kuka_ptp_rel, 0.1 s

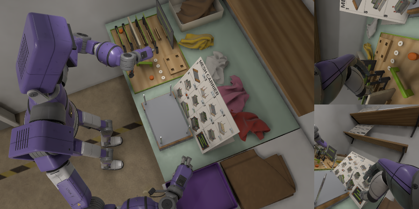R joints 43 52 -24 76 121 -58 -62, 516 -261 235, 14 53 -84, 60 63 50, 34, tips 15 23 124, 24 71 125, 6 71 125, -10 40 66. L joints 16 41 -22 122 -15 -97 23, 381 371 164, -14 67 -73, -98 -19 2, 31, tips 15 -24 124, 24 -70 125, 6 -70 125, -10 -40 66. Torso joints 504. Base. Camera 454 -413 1414, -2 35 -94, 100 -8 -5

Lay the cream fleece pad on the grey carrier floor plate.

R: GRIP(33.7)
L: PTP_REL {A1 -4.60, A2 2.55, A3 6.43, A4 0.73, A5 6.07, A6 4.20, A7 1.60}
L: GRIP(31.5)
